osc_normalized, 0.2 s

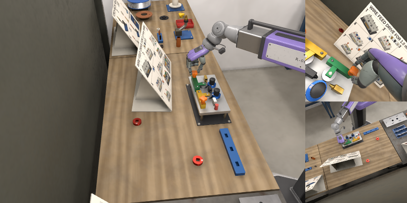R 449 -486 122, 0 0 -100, 99 -13 0, 8, tips 8 26 122, 21 65 123, 7 35 80, -8 31 74, -17 32 64. Base. Camera 822 462 834, -12 -74 -67, -98 21 -5

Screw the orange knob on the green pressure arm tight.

[0.000, 0.000, 0.000, 0.000, 0.000, 0.000, 1.00, 0.022, 0.004, -0.001, -0.009, 0.001, 0.006, 0.000, 0.000, 0.000, 0.000, 0.000, 0.000, 0.000, 0.000, 0.000, 0.000, 0.000, 0.000]
